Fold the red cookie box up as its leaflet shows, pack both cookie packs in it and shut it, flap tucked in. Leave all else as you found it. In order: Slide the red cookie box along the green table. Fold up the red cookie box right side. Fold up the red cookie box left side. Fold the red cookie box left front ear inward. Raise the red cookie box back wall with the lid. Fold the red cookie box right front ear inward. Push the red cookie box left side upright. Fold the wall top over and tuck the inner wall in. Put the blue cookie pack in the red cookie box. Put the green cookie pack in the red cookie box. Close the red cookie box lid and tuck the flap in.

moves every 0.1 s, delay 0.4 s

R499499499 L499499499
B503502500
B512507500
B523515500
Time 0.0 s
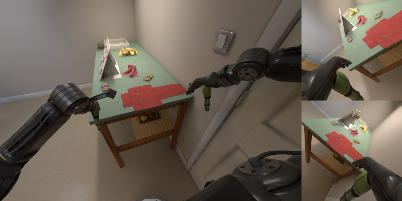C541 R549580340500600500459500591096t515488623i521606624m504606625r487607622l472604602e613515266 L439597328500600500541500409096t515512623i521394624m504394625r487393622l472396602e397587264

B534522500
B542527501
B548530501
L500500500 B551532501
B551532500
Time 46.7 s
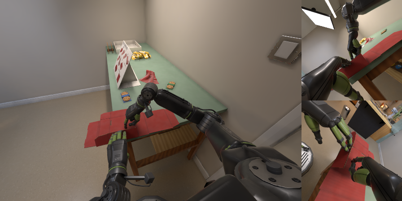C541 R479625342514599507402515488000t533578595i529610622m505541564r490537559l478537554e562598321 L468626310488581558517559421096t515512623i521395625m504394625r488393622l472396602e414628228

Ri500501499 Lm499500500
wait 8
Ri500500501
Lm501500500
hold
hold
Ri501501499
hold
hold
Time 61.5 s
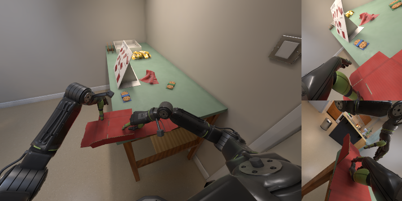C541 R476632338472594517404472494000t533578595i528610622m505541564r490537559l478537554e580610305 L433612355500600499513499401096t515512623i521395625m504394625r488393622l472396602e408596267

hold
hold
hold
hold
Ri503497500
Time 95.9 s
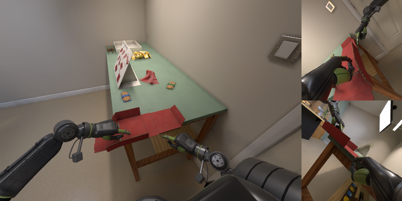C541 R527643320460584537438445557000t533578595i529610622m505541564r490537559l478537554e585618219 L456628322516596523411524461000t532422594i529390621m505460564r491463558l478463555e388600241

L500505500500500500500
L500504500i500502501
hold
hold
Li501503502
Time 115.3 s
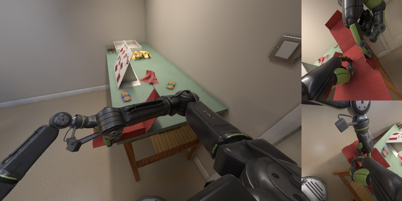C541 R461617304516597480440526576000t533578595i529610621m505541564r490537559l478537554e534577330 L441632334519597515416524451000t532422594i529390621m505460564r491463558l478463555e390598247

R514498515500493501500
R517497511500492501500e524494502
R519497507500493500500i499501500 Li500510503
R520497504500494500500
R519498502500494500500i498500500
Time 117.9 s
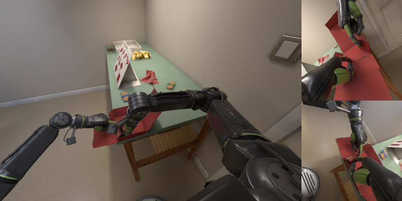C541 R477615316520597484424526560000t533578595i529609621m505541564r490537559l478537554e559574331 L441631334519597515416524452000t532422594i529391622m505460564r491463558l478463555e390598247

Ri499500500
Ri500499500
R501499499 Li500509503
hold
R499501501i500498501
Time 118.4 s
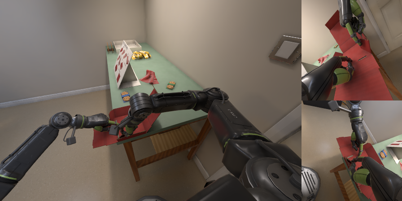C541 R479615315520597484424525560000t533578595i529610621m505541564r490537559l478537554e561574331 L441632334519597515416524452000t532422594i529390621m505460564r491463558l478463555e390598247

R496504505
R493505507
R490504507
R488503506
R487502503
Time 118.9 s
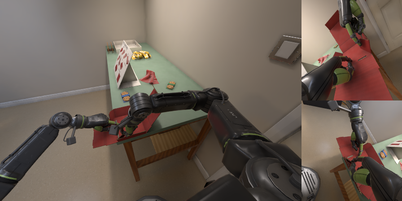C541 R478616316520597484424526560000t533578595i529610621m505541564r490537559l478537554e560574331 L441632334519597515416524452000t532422594i529390621m505460564r491463558l478463555e390598247

R487501500
R487499497t500501499
R487498494
R488496492
R489494491t502502497i498497501
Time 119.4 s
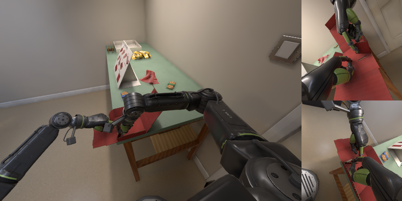C541 R472618319520597484424526560000t532577595i529610621m505541564r490537559l478537554e556575331 L441632334519597515416524452000t532422594i529390621m505460564r491463558l478463555e390598247

R491492492t503503496i497497501 Li500507502
R494492494i497497501
Ri499499500 Li500506502
Rt499500500i500501500
Rt499499501i501502500 Li499506502
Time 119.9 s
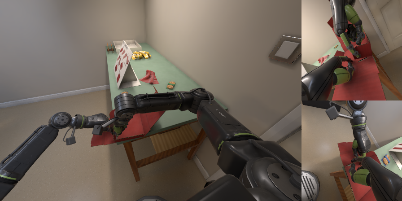C541 R466617316520597484424526560000t531576597i530610621m505541564r490537559l478537554e548575332 L441631334519597515416524452000t532422594i529392622m505460564r491463558l478463555e390598247

hold
Li499505502
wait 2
R501500501
hold
Li499505501
hold
R501498499 Li499504501
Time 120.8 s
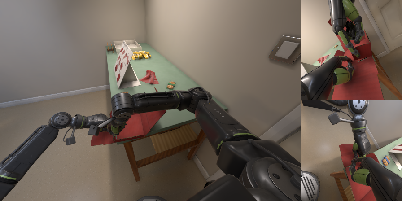C541 R465615315520597484424526560000t533578594i529610622m505541564r490537559l478537554e546575332 L441632334519597515416524452000t532422594i529391622m505460564r491463558l478463555e390598247

R500491498 Li499505502
R498483498 Li499506502
R498479498500499500500
R499480497500498500500e495486502
R507488494500498500500 Li499505502
R517495491500498500500
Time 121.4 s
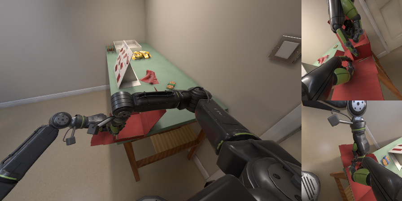C541 R464613315520597484424526560000t533578594i529610622m505541564r490537559l478537554e546574332 L441632334519597515415524452000t532422594i529391621m505460564r491463558l478463555e390598247

R529499487500498500500 Li499505503
R537499485 Li499506503
R538500485501499501500 Li499505503
R535501488 Li499505502
R530505492500499501500 Li500504501
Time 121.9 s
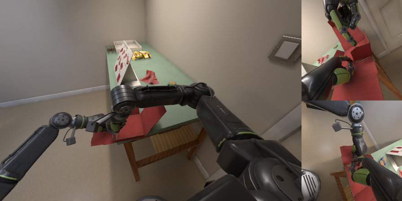C541 R469606312521597485422525558000t533578594i529610622m505541564r490537559l478537554e547570333 L441632334519597515415524452000t532422594i529390621m505460564r491463558l478463555e390598247

R525511495501499502500 Li500504501
R521515497
R517517500501500501500
R510515505
R504511509
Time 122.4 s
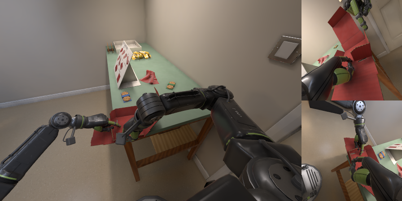C541 R486608306518597487421523557000t533578594i529610622m505541564r490537559l478537554e563571331 L440632334519597515416524452000t532422594i529391622m505460564r491463558l478463555e390598247

R501504510
R499499510
R498497510
R499497510i500501499 Li499504501
R501498509
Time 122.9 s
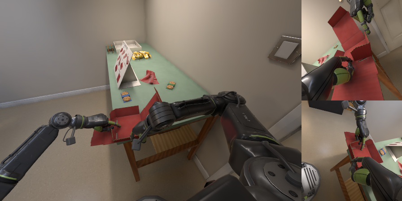C541 R492616308517598488420521557000t533578594i529610622m505541564r490537559l478537554e575575327 L440632334519597515416524452000t532422594i529391622m505460564r491463558l478463555e390598247

R503498507i500501499
R505499506i499500500
R505499505
R504499504i499501500
R502499503
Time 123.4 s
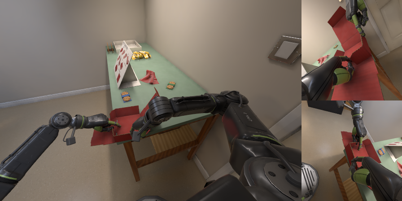C541 R492615313517598488420521557000t533578594i529610621m505541564r490537559l478537554e576575327 L440632334519597515415524452000t532422594i529390621m505460564r491463558l478463555e390598247

Li500507503
Ri498502499 Li501508503
hold
Ri498503499 Li501509504
R501499500
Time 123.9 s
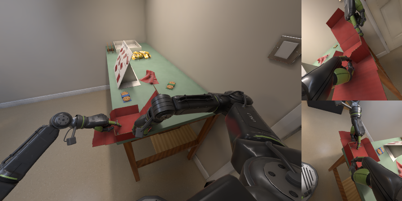C541 R493615316517598488420521556000t533578594i530609622m505541564r490537559l478537554e579574326 L440632334519597515416523452000t532422594i528388620m505460564r491463558l478463555e390598247

R501499501i497504499 Li500510504
R501499503
R501499504 Li500510503
R501499503i498504498 Li501511503
hold
R500499501
hold
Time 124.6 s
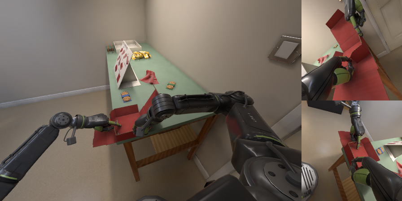C541 R494615316517598488420521556000t533578594i528609622m505541564r490537559l478537554e579574326 L440632335519597515416523452000t532422594i528388621m505460564r491463558l478463555e390598247

Ri499505498 Li501511503
R500499500
R501499497 Li501512504
R502498493i499505498
R502498491
R502497491i500499501 Li501512504
R501491494500501501500i501497502
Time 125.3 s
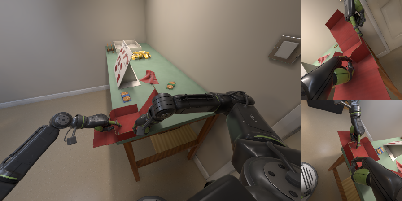C541 R494615317517598488420521556000t533578594i528610621m505541564r490537559l478537554e580574325 L441632335518597515416523451000t532422594i528389621m505460564r491463558l478463555e390598247

R499485497i501496502e499490503 Li501513504
R498483500501502501500
R496484502502503502500
R494490508503504504500
R491496516504506505500
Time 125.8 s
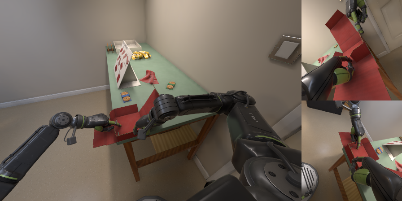C541 R495613313516598488420520557000t533578594i528612621m505541564r490537559l478537554e580573325 L441632334519597515416523451000t532422594i529389621m505460564r491463558l478463555e390598247

R487499527506508506500 Li501513504
R483500534507509507500
R482500536507509507500 Li501514503
R482500536508509507500
R481502534508509507500
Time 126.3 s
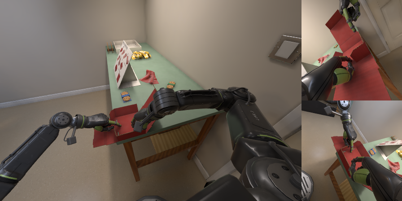C541 R491607319509599493425511565000t533578594i529610622m505541564r490537559l478537554e579570326 L441632335519597515416523451000t532422594i529389621m505460564r491463558l478463555e390598247

R480505532508509507500
R478508532509509506500e484509503 Li500512504
R476510532509508506500
R477511529509508506500
R480512525508507505500
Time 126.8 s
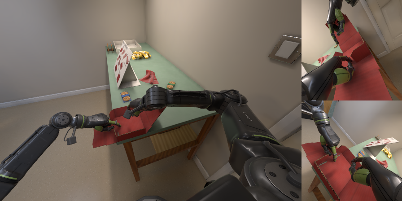C541 R481608339496600506437493577000t533578594i529610622m505541564r490537559l478537554e575574327 L441631334519597515416524451000t532422594i529391621m505460564r491463558l478463555e390598247

R486509518506505504500
R491506511504504503500
R496503505
hold
R500499499501500500500
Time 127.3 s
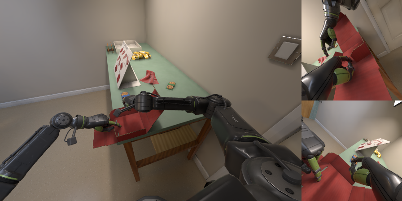C541 R469615356488597521450476583000t533578594i529610622m505541564r490537559l478537554e565581328 L441632334519597515416524451000t532422594i529390621m505460564r491463558l478463555e390598246

R500499499
Li499512504
hold
hold
R499498499
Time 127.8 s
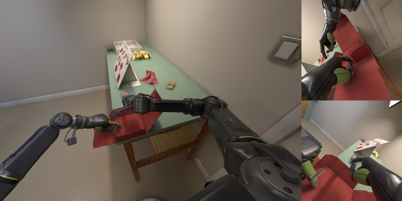C541 R467616358486596524453472584000t533578594i529610622m505541564r490537559l478537554e563583328 L441632334519597515416524451000t532422594i529390621m505460564r491463558l478463555e390598246

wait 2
R500499499
Li500512503
hold
Rt500498503m500499501
Rt499485516i498499501m500498512r500499503l500500501
Rt494455531i495498502m499510541r499498525l502496513
Rt489429528i493496502m499541557r497526557l500507541
Rt486428514m498565547r497560558l494540553
Rt487450500m499556522r498571535l493565536
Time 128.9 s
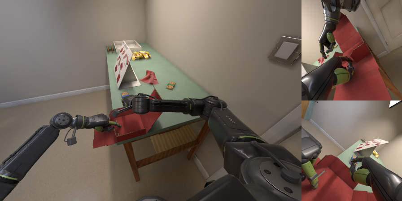C541 R467616358486596524453472584000t533577596i529610622m505540564r490537559l478537554e562583328 L441632334519597515416524452000t532422594i529391621m505460564r491463558l478463555e390598246

Rt492474495m500531503l496555511
Rm500511499r500519498l498528495
Rr500506499l500512494
Rr500502500
hold
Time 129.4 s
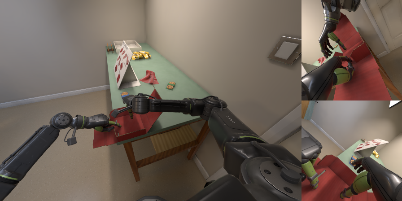C541 R467616358486596524453472584087t519498626i521606624m504595626r487586624l476571610e562583328 L441632334519597515416524452000t532422594i529391621m505460564r491463558l478463555e390598247

Rl498506497 Li500511504
hold
Rl499504498
Li501511503
Li501510503
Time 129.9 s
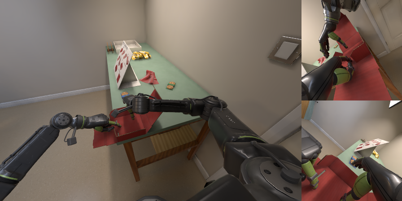C541 R467616358486596524453472584096t515488623i521606624m504606625r488607622l473600605e562583328 L441632334519597515416524452000t532422594i529391621m505460564r491463558l478463555e390598247

hold
Li500511503
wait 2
R500502499
R499505499
R499509500
R500511500500501500500e499503500
R500510499
R500508499t500502501i500498501m500498500r500497500l500499501
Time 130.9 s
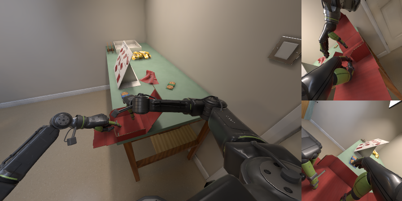C541 R467616358486596524453472584096t515488623i521606624m504606625r488607622l472604602e562583328 L441632334519597515416524452000t532422594i529390621m505460564r491463558l478463555e390598246

R501505497
R502503495t500504502i500496502m500495500r500495500l500497502
R503502494i500496501
R503502493
R503502492i500493502
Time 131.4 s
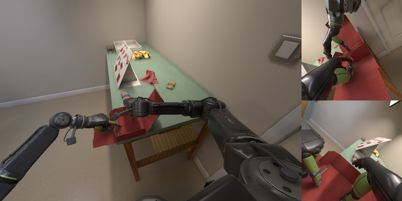C541 R467620358487596524453472584096t515488623i521606624m504606625r488607622l472604602e562585328 L441632334519597515416524452000t532422594i529390621m505460564r491463558l478463555e390598247

R503504492
R503505494i500493502
R502506495i500494501
R502508497i500494500
R501511498i500495500
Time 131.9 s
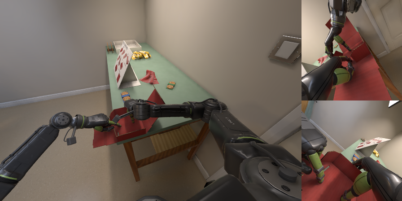C541 R468621356486596525454471584096t515492624i521605624m504601625r488601622l472601604e563586327 L441632334519597515416524452000t532422594i529390621m505460564r491463558l478463555e390598247

R501512498i500496499
R501509497i500496500
R502508498
Ri500500501
R501508499
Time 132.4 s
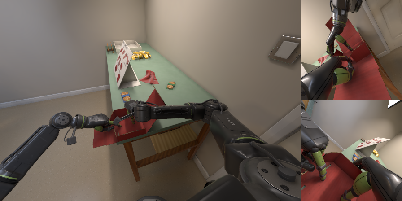C541 R468622355486596526454471584094t515492624i521602625m504601625r488601622l472601604e564587327 L441632335519597515416524452000t532422594i529390621m505460564r491463558l478463555e390598247

hold
Rt500498499i500499501
L500502498
L500497499
Rt501498500 L501492500
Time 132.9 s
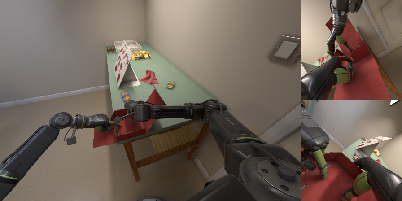C541 R468623355486596524453473584092t515494625i521600625m504601625r488601622l472601604e564587327 L441632335519597515416524452000t532422594i529390621m505460564r491463558l478463555e390598247

Rt501498500 L500487500
L498484499498500503500i499506501
L495483498496501505500i500494498
L491483496494501508500i500490497
L488483495493501510500
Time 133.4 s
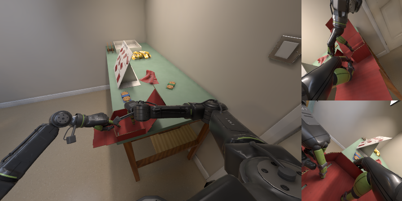C541 R468623355487596523453473584093t515493624i521601625m504601625r488601622l472601604e563586327 L441630335518597514415522452000t532422594i529397623m505460564r491463558l478463555e390597248

Rt501497499 L487485495492501510500i500495499
L487488496492500510500
L487491498492498512500i500499500
Rt502497499 L487493500493496512500
L487495502494496510500
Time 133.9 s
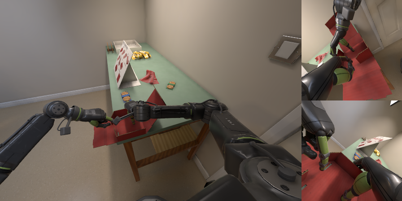C541 R468623355487596523453473584093t515493625i521601625m504601625r488601622l472601604e564586327 L437623333508599507413511451000t532422594i529394622m505460564r491463558l478463555e388590252

L489497505495496508500e503486511
L495498512
L502499518
L508499516500500501500
L513499510
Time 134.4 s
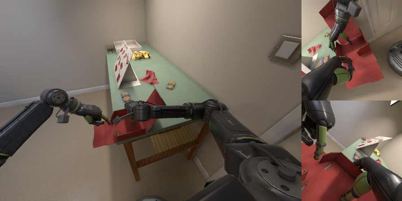C541 R468623355487596523453473584093t515493624i521601625m504601625r488601622l472601604e564586327 L428617332487599491416484448000t532422594i529390622m505460564r491463558l478463555e388581257

Ri501499501 L515499505
L515499503501500500500
L514499503
Ri500498501 L513499504
L512498506i500499499
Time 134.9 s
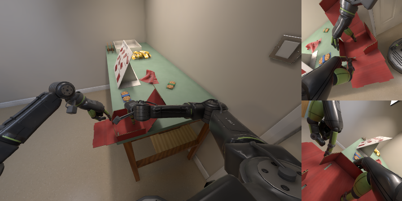C541 R468622355487596523453473584094t515492624i521601625m504601625r488601622l472601604e564586327 L429617339483598488418479447000t532422594i529390622m505460564r491463558l478463555e394577265

L511498507
L508499506
Ri499499500 L506500506
L505500506
L504500505
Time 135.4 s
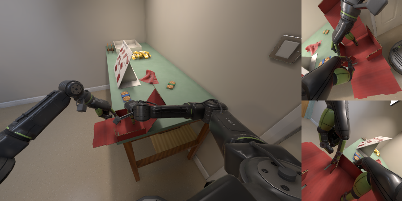C541 R468622355487596523453473584094t515492624i522602626m504601625r488601622l472601604e564586327 L437617342482598488418479447000t532422594i529391622m505460564r491463558l478463555e397577268

Rt502498500i500501499 L502499503
Rt502499500i500502498
Rt502500500i500503498
Rt502501500i500503497
Rt502500499i500507497m500502500r500502500l500501499 Li499499500
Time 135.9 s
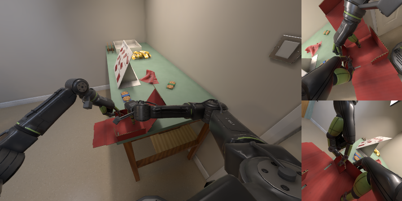C541 R468622355487596524453473584092t515492624i521598626m504601625r488601622l472601604e564586327 L440617345483598489418479447000t532422594i529391621m505460564r491463558l478463555e401577271

Rt502501500i500507497
R500507500t502500500i500508498m500504500r500504500l500503498
Ri500503500
R499507500t502500500i500498501
R500507500
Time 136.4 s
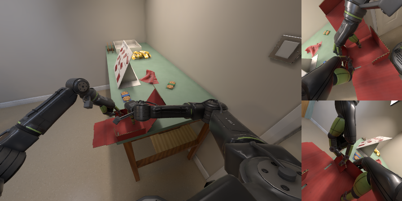C541 R468623355487596523453473584093t515493624i521601625m504601625r488602622l472601604e564586327 L440617346483598489418479447000t532422594i529390621m505460564r491463558l478463555e401576272

Ri500495502
hold
Ri500496502
Rt503502500
Li501500500
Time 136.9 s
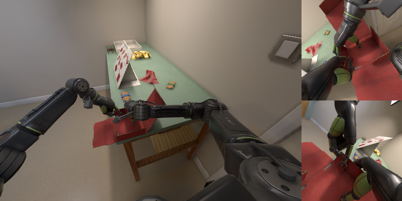C541 R468623355487596523453474584096t515491623i521606624m504605625r488606622l473600604e563586327 L440617346483598489418479447000t532422594i528390621m505460564r491463558l478463555e401576272

Ri501496501
hold
Ri500496501
R500507499
Ri500498501 Li499500500
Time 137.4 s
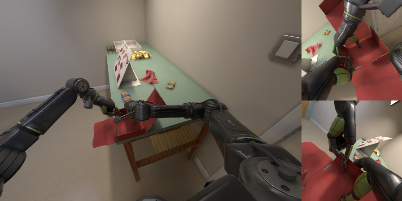C541 R468623355487596523453473584096t515491623i521605624m504605625r488606622l473600604e563586327 L440617346483598489418479447000t532422594i529390621m505460564r491463558l478463555e401576272

hold
Ri500498500
hold
Ri500497501
Ri500497501
Ri500495501
hold
Ri500495501
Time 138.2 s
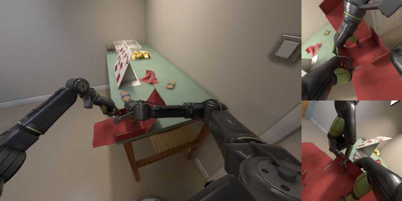C541 R468623355487596523453473584096t515491623i521602625m504605625r488606622l473601604e563586327 L440617346483598489418479447000t532422594i529390621m505460564r491463558l478463555e401576272

Ri499493502
Ri499492503
hold
Ri500495501 Li499499500
Ri500497500
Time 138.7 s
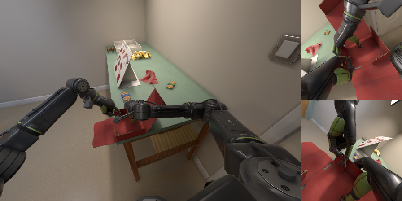C541 R468623355487596523453473584096t515491623i521599625m504605625r488606622l473601604e563586327 L440617346483598489418479447000t532422594i529390621m505460564r491463558l478463555e401576272

Ri500500499
Ri500503499
hold
hold
Ri501500500
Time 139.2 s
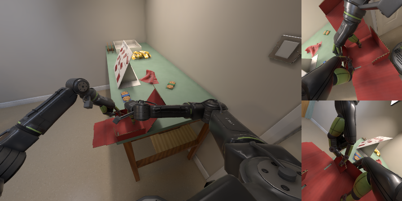C541 R468623355487596523453474584093t515491623i520593627m504605625r488606622l473601604e563586327 L440617346483598489418479447000t532422594i528390621m505460564r491463558l478463555e401576272

Ri501499501
hold
Ri500498500
Ri500497500 Li501500500
Ri500499500 L499500499
L496500494
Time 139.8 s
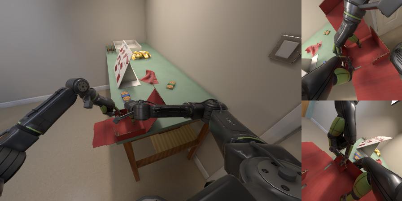C541 R468623355487597522453474584095t516492623i521597626m504605625r488606622l473601604e563586327 L440617346483598489418479447000t532422594i528390622m505460564r491463558l478463555e401576272

L493499490i500499499
Rt502502500 L490499489
L488499490i499500499
L487499491i499500500
L487499493
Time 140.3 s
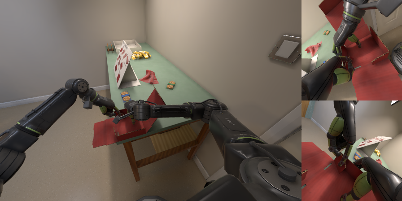C541 R468623355487597523453474584095t516491623i521598626m504605625r488606622l472602604e563586327 L439617345482598489418479447000t532422594i529390622m505460564r491463558l478463555e400577271

Ri499500500 L486499495
L484500496500500499500
L480501494503500494500
L476502490506500490500e481509475
Ri500499500 L476503488508500488500
